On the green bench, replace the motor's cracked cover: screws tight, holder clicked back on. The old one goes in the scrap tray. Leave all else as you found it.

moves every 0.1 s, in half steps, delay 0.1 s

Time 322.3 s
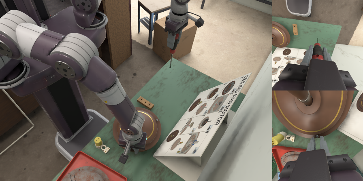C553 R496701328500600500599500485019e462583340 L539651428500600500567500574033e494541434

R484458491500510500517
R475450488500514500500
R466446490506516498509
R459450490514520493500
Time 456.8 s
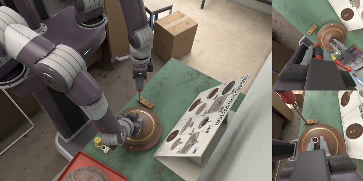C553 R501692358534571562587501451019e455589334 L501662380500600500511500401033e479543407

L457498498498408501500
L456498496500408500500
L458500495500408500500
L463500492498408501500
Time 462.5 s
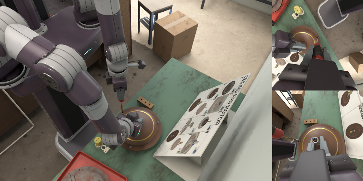C553 R501692358534571562587501451019e455589334 L483670373500600499495501600033e472548398

L498494501502522499500
L498490501
L499488503500502500500
L499490503
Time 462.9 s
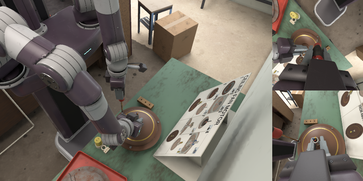C553 R501692358534571562587501451019e455589334 L483668373500600500505500600033e471547398

L498494501
hold
hold
hold
L498498501500484500500
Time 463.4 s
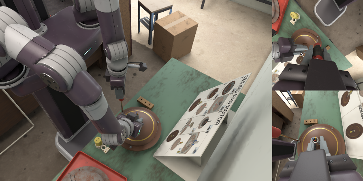C553 R501692358534571562587501451019e455589334 L483668373500600500505500600033e471546399

L498498501500464500500
L500498500500444500500
L500498500500430500500
L498498501500422500500
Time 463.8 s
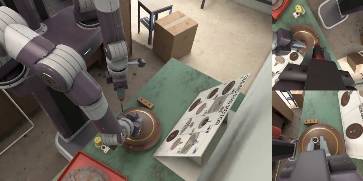C553 R501692358534571562587501451019e455589334 L483668373500600500468500595033e471546399

L498498504500420500500
L498498504500422500500
L498498501500422500500
L498498501500420500500
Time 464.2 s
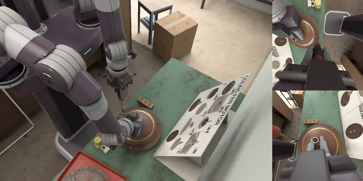C553 R501692358534571562587501451019e455589334 L483668373500600500421500561033e471546399

L497498502500420500500
L497498502500422500500
L498498501500422500500
L498500501500420500500
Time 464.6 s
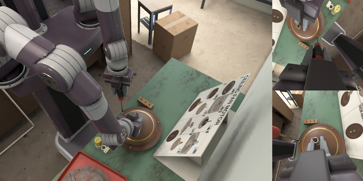C553 R501692358534571562587501451019e455589334 L483668373500600500400500507033e471546399

L497500499500420500500
L497498499500422500500
L498496501500422500500
L498498501500420500500
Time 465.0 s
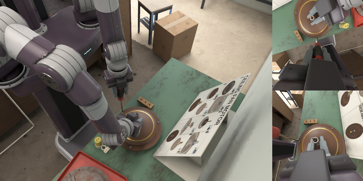C553 R501692358534571562587501451019e455589334 L483668373500600500413500450033e471546398

L499498503498420501500
L499498503498420501500e499504506
L498498501500420500500
L498498501500422500500
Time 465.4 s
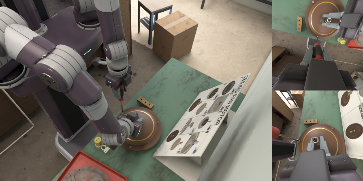C553 R501692358534571562587501451019e455589334 L483668373500600500456500410033e471547399

L499498498500422500500
L497498499500420500500
L497498499500420500500
L498498501500422500500
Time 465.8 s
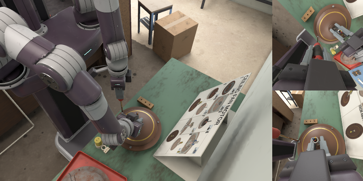C553 R501692358534571562587501451019e455589334 L483668373500600500513500401033e471547399

L498498501500422500500
L500498500500420500500
L497498502499420498500
L497498502499420498500
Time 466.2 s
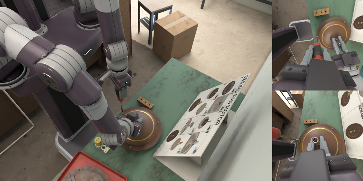C553 R501692358534571562587501451019e455589334 L483668373500600500566500425033e471547399

L498498501500422500500
L498498501500422500500
L498498501500424500500
L498498501500436500500
